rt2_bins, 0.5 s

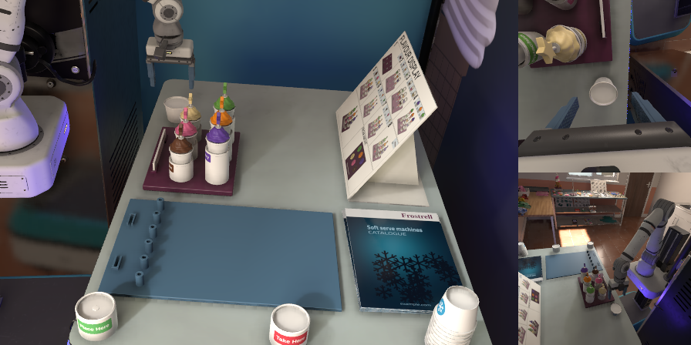R 450 158 132, 3 16 -99, -99 14 0, 90. Camera 495 -1275 853, 11 81 -57, 99 -10 6

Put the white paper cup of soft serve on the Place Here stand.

0 133 154 92 133 128 129 47
